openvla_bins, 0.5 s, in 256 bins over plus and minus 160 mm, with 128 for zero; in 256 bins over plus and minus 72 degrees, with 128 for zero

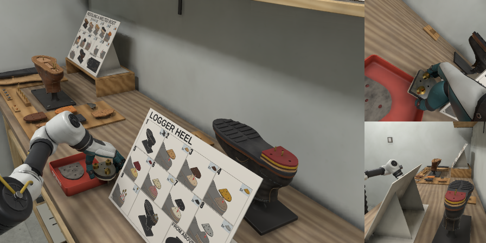R -252 159 1061, -3 89 45, 83 -23 52, 63, tips 15 9 125, 21 89 126, 4 87 126, -13 104 122, -28 103 103. Base. Camera 658, 4 -90 -44

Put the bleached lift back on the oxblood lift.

128 125 126 128 128 128 167 127 126 127 128 127 127 128 126 127 128 129 128 128 128 128 128 128 128
